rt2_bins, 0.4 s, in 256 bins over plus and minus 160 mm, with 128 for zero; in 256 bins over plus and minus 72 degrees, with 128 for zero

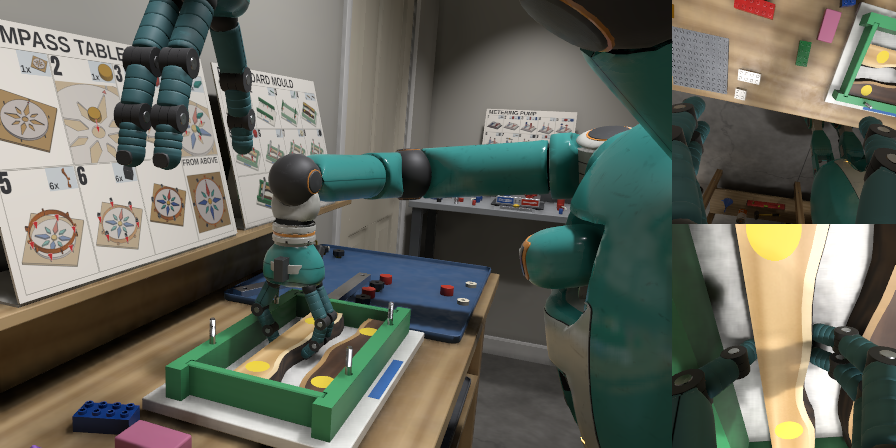R 496 -14 899, -2 0 -100, -98 18 2, 39, tips 0 -27 145, 12 30 146, -12 28 146. L 470 337 1199, 0 0 -100, 0 -100 0, 126, tips 0 75 145, 12 -74 147, -12 -74 147. Base. Camera 298 702 1218, 19 -96 -19, -98 -20 5

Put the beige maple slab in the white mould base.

0 128 128 129 128 128 128 197 128 101 139 128 151 135 128 151 136 128 128 128 128 128 128 0 128 128 128 128 128 128 128 128 128 128 128 128
